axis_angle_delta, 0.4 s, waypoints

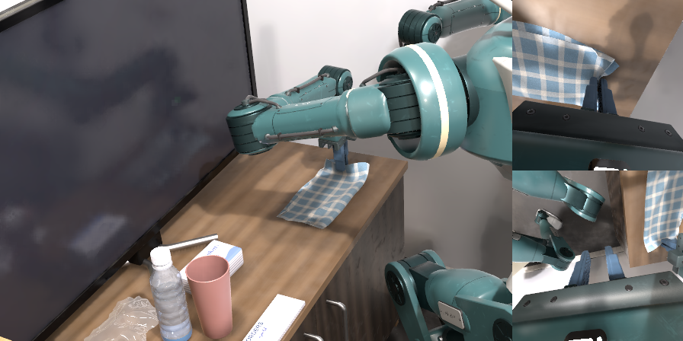R 249 112 695, 0 1 -100, 72 70 0, 26. L 470 192 529, 5 -5 -100, 69 -72 7, 4. Camera -954 711 1421, 84 -19 -51, -28 -95 -11

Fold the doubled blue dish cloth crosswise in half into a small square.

right position: 0.0 0.0 0.0
left position: -3.7 4.1 2.9; rotation: -0.73 -0.68 0.00 15.8; gripper: 0.0
